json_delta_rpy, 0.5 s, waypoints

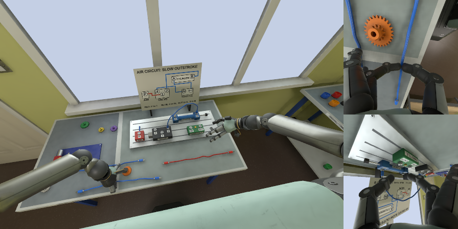R 554 -358 125, 47 57 -67, -77 64 0, 29, tips 0 -24 144, 23 103 129, 0 23 146, -23 100 131. L 361 258 23, 2 0 -100, -100 -8 -2, 0, tips 0 11 129, 23 -87 141, 0 -7 131, -23 -84 142. Base. Camera 129 -14 846, 61 -11 -79, -18 -98 0

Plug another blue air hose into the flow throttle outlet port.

{"right": {"position": {"x": -0.1, "y": 0.0, "z": 0.0}, "thumb": {"thumb_x": 0.0, "thumb_y": -0.1, "thumb_z": 0.0}, "index": {"index_x": 0.0, "index_y": -0.6, "index_z": 0.0}, "middle": {"middle_x": 0.0, "middle_y": 0.1, "middle_z": -0.1}, "ring": {"ring_x": 0.0, "ring_y": 3.3, "ring_z": -3.3}}, "left": {"position": {"x": 0.4, "y": 0.8, "z": 20.6}, "rotation": {"roll": 0.1, "pitch": 0.0, "yaw": -0.2}, "thumb": {"thumb_x": 0.0, "thumb_y": -3.4, "thumb_z": -2.1}, "index": {"index_x": 0.0, "index_y": 5.0, "index_z": 2.5}, "middle": {"middle_x": 0.0, "middle_y": 6.5, "middle_z": -4.1}, "ring": {"ring_x": 0.0, "ring_y": 2.9, "ring_z": 1.4}}, "base": {"forward": -0.1, "left": 0.1, "turn_left": 0.0}}
